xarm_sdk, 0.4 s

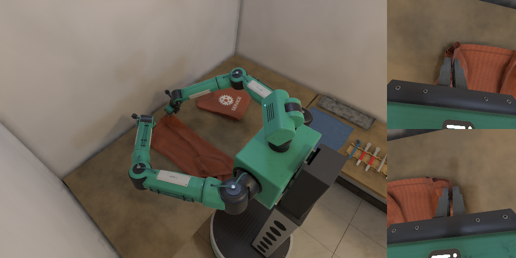R 795 -45 61, 37 11 -92, 5 -99 -10, 6. L 788 161 61, 37 -10 -93, -5 -99 9, 4. Base. Camera -82 602 1242, 44 -44 -78, -73 -68 -3
right.set_servo_cartesian([795.0, -45.3, 61.4, -174.0, -21.7, 0.8])
right.set_gripper_position(44)
left.set_servo_cartesian([787.7, 161.4, 60.6, 174.4, -21.6, -0.6])
left.set_gripper_position(35)
base.move(0.0, 0.0, 0.0)

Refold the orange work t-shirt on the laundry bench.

right.set_servo_cartesian([779.5, -49.5, 75.1, -174.0, -23.5, 0.7])
right.set_gripper_position(55)
left.set_servo_cartesian([773.4, 166.0, 74.9, 174.5, -23.5, -0.6])
left.set_gripper_position(0)
